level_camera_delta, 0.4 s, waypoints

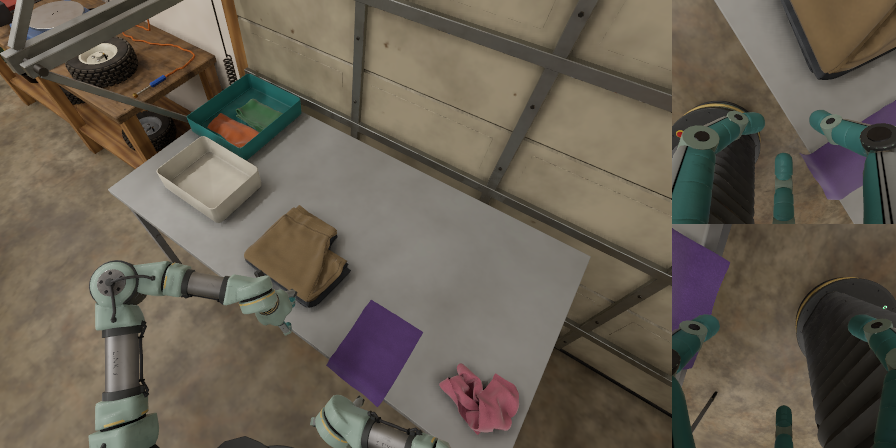R 14 1072 108, 5 100 6, -61 7 -79, 125, tips 0 -71 146, 61 35 146, -62 35 147. L -148 998 373, 12 98 17, 57 -21 79, 46, tips 0 35 147, 25 -14 148, -25 -15 147. Base. Camera 1959, 0 83 56, 100 0 0

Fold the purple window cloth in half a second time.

R500500499500500500499t500500500i500500500m500500500 L500500499500500500503t500514501i496503500m502502501
